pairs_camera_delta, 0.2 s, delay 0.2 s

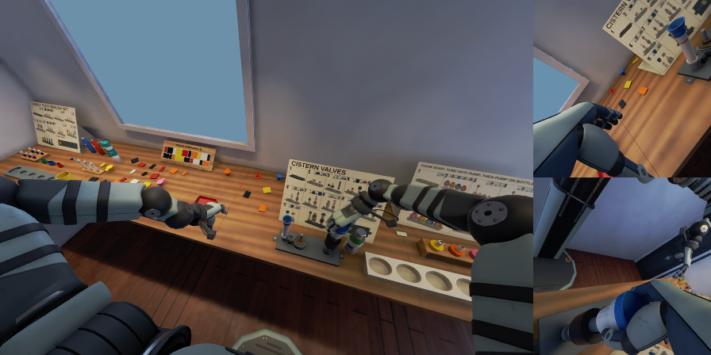R 252 190 629, -1 71 70, -97 17 -19, 31, tips 13 17 104, 17 61 105, 3 59 106, -10 53 102. L -176 162 636, 0 72 69, -36 65 -67, 81, tips 13 10 103, 18 -89 104, 3 -89 105, -11 -90 102. Base. Head 16 44. Camera 751, 0 -72 -70

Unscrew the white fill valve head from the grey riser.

R: position x=+1 y=+0 z=+0 rotation rx=-0.2 ry=-1.4 rz=-2.0 grip=+5 thumb thumb_x=+0 thumb_y=-3 thumb_z=+0 index index_x=+0 index_y=+3 index_z=+0 middle middle_x=+0 middle_y=+3 middle_z=+0 ring ring_x=+0 ring_y=+4 ring_z=+0 | L: position x=+1 y=+0 z=-1 | base forward=+0 left=+0 turn_left=+0.0
